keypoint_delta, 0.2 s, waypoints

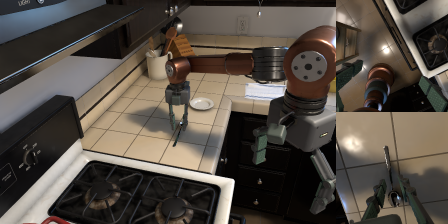R 14 670 988, 0 100 0, -98 0 21, 34. L 215 424 399, 0 100 0, -45 0 89, 138. Camera 719, -3 52 85, 100 5 0

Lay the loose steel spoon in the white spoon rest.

R502513501496499499506499503 L500500500
